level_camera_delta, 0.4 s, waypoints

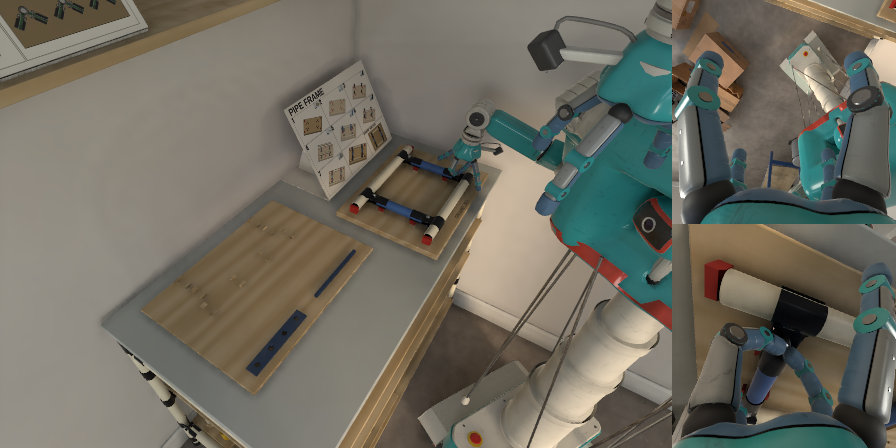R 391 767 1016, -6 100 4, -84 -3 -55, 2, tips 0 -7 111, 84 0 118, 0 8 112, -86 0 117. L 248 225 291, 0 100 0, -45 0 89, 126, tips 0 73 123, 73 0 123, 0 -73 123, -73 0 123. Base. Camera 1616, 0 70 72, 100 0 0

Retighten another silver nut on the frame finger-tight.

R501501500497554501498t500514487i494500503m500475475r500500500 L500500501500500500500 B500500500
